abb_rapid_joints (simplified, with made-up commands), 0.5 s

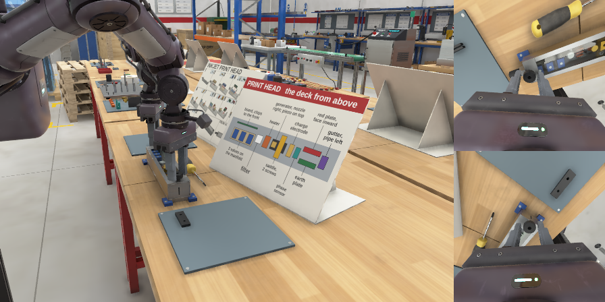R joints 122 42 -128 118 -66 14 31, 422 -189 977, -1 0 -100, -76 -65 1, 35. L joints 115 29 -117 115 -68 13 -31, 417 96 976, 0 0 -100, -42 -91 0, 35. Torso joints 755. Base. Camera 246 -1001 1329, 33 88 -34, 94 -35 0
T_ROB_R: MoveAbsJ [122.3,42.0,-128.2,118.4,-65.7,13.7,30.8], v10, fine, tool0;
T_ROB_R: g_MoveTo 34.6;
T_ROB_L: MoveAbsJ [114.5,28.5,-117.1,114.7,-67.5,13.3,-31.4], v10, fine, tool0;
T_ROB_L: g_MoveTo 34.7;
Set_torso [754.9];
Set_base [0.0,0.0,0.0];

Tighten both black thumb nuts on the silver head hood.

T_ROB_R: MoveAbsJ [122.0,42.4,-127.9,118.7,-65.9,13.2,-31.7], v10, fine, tool0;
T_ROB_L: MoveAbsJ [111.8,29.5,-114.2,114.2,-70.4,11.9,29.3], v30, fine, tool0;
Set_torso [756.0];
